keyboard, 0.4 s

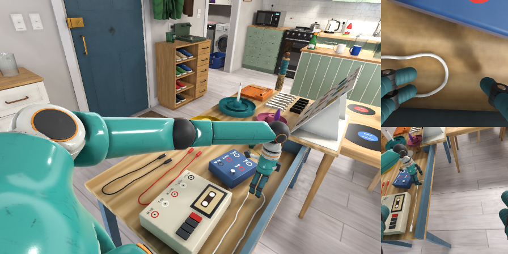R 251 174 34, 34 59 73, 81 22 -55, 126, tips 0 -75 146, 12 74 147, -12 74 147. L 276 580 550, 0 100 0, 62 0 78, 73, tips 0 51 146, 12 -38 141, -12 -40 143. Base. Camera 607, 2 52 85, 100 -4 0

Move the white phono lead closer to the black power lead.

L> x30 thumb 0 -11 -12 index 0 14 -4 middle 0 16 -7
